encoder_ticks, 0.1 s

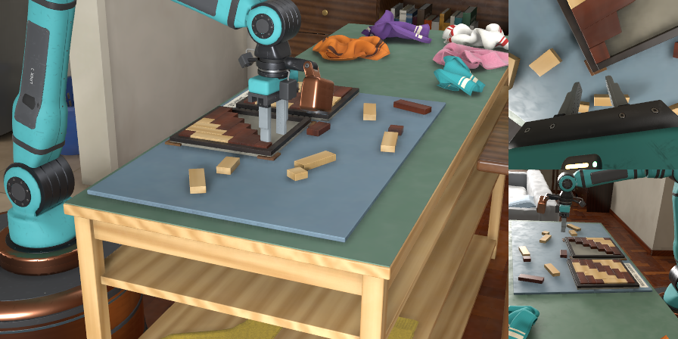R joints 20 9 96 0 75 6, 701 -235 70, -1 0 -100, 44 90 0, 45. Camera 938 -1744 612, -17 91 -38, 98 18 -1
2277,2153,3143,2048,2897,2113,45

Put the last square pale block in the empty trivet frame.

2305,2202,3080,2048,2906,2211,45
